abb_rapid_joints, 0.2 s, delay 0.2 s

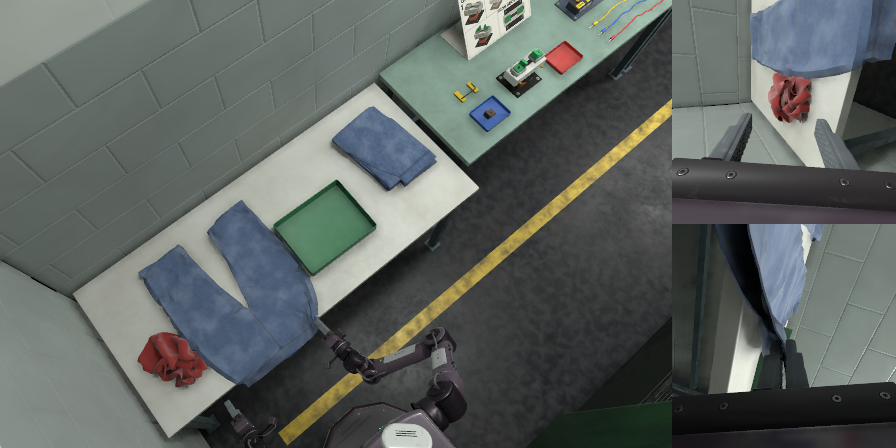R joints 32 36 -92 91 63 -33 -67, 567 -125 60, 98 2 -19, 17 35 92, 3. L joints 48 90 -87 132 16 -40 -11, 503 301 188, 89 -1 -45, -45 0 -89, 66. Torso joints 753. Base. Camera 211 113 2206, 27 -24 -93, -64 -77 1
T_ROB_R: MoveAbsJ [32.3,35.7,-91.8,91.2,62.9,-33.1,-66.7], vmax, fine, tool0;
T_ROB_R: g_MoveTo 3.5;
T_ROB_L: MoveAbsJ [48.1,90.4,-86.8,132.3,16.0,-40.4,-10.5], vmax, fine, tool0;
T_ROB_L: g_MoveTo 66.4;
Set_torso [752.8];
Set_base [0.0,0.0,0.0];

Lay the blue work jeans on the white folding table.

T_ROB_R: MoveAbsJ [37.1,37.1,-92.6,99.8,59.4,-42.5,-83.4], vmax, fine, tool0;
T_ROB_R: g_MoveTo 0.0;
T_ROB_L: MoveAbsJ [54.2,91.7,-80.1,134.4,-5.9,-42.1,3.9], vmax, fine, tool0;
Set_base [0.1,0.0,0.0];
